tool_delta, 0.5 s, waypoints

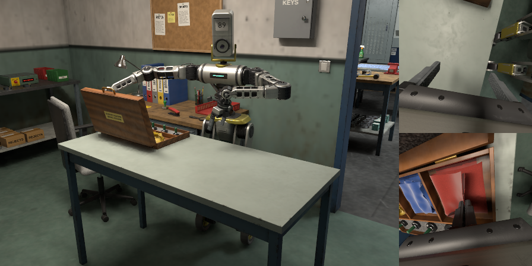R -544 619 2194, 24 95 -20, -76 31 58, 2. L 86 557 1883, -27 94 21, 62 0 78, 110. Base. Camera 680, 0 30 95, 100 1 0

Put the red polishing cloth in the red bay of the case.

R498515507498499478498 L500500500500500500501 B500500500
